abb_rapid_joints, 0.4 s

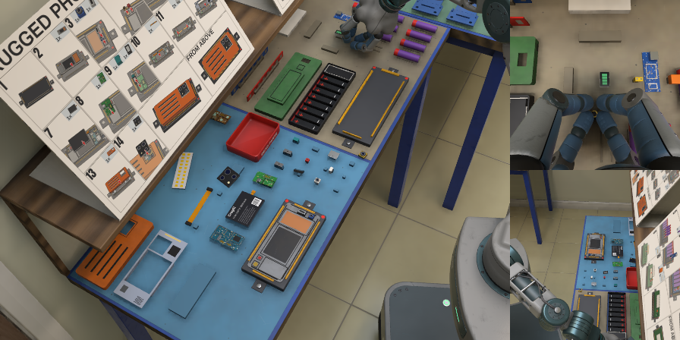R joints 111 -50 42 73 -21 37 117, 375 -610 27, 45 -21 -87, -86 -38 -35, 12, tips 0 -16 158, 16 0 157, 0 16 158, -16 0 157. Torso joints 483. Base. Camera 434 551 1061, 12 -58 -81, -99 -10 -8
MoveAbsJ [110.6,-49.9,42.3,73.2,-21.3,37.3,116.6], vmax, fine, tool0;
g_MoveTo 12.5;
Set_thumb [0.0,-15.8,157.5];
Set_index [16.0,0.0,157.4];
Set_middle [0.0,15.6,157.5];
Set_ring [-15.7,0.0,157.5];
Set_torso [482.9];
Set_base [0.0,0.0,0.0];

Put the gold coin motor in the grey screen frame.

MoveAbsJ [110.6,-50.0,42.6,73.3,-21.3,36.9,116.5], vmax, fine, tool0;
g_MoveTo 13.0;
Set_thumb [0.0,-16.2,157.5];
Set_index [16.4,0.0,157.6];
Set_middle [0.0,16.0,157.7];
Set_ring [-16.1,0.0,157.6];
